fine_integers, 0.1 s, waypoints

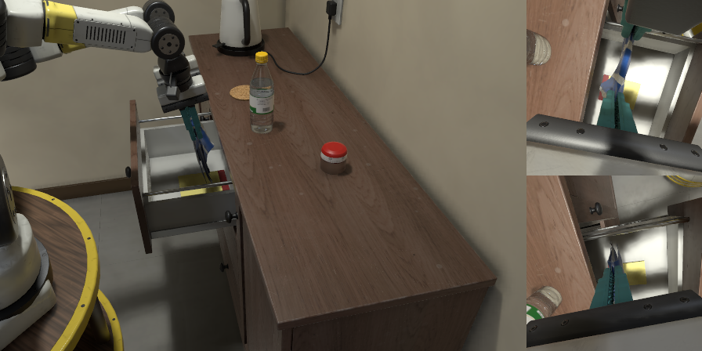R 676 -31 273, 18 -8 -98, -71 68 -18, 5. L 753 46 273, 4 -24 -97, -71 68 -20, 3. Camera -87 -698 884, 68 42 -60, 52 -85 0
67631,-3096,27310,-11951,27533,-2165,514,75349,4624,27315,11825,-28287,3670,324

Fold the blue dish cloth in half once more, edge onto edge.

66781,-4505,32138,-11919,27724,-1872,0,74486,3204,32135,11824,-28189,3310,0
